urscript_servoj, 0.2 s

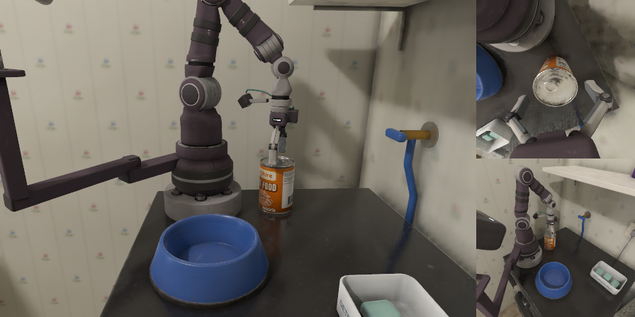R joints -14 3 29 141 2 37 17, 121 108 115, 0 0 -100, -41 91 0, 92. Camera 496 -443 321, -63 71 -30, 75 66 1
servoj([-0.2367, 0.0460, 0.5079, 2.4536, 0.0297, 0.6509, 0.2988])
rq_move(0)

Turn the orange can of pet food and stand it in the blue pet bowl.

servoj([-0.2585, 0.1531, 0.5162, 2.4823, 0.0888, 0.5264, 0.2971])
